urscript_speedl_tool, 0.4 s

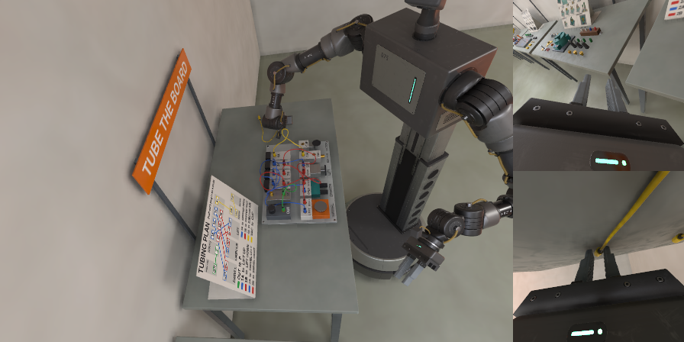R -57 1208 1337, 8 64 76, -99 0 11, 19. L 272 997 330, -67 45 -59, -28 59 76, 28. Base. Camera 2083, -14 77 62, 98 18 0

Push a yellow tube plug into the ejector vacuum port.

speedl(in_tool([-0.011, 0.000, 0.009, 0.50, 0.00, 0.41]), a=5) # right
rq_move(212) # right
speedl(in_tool([0.000, 0.000, 0.000, 0.00, 0.00, 0.00]), a=5) # left
rq_move(189) # left
set_base([0.000, 0.000, 0.000])
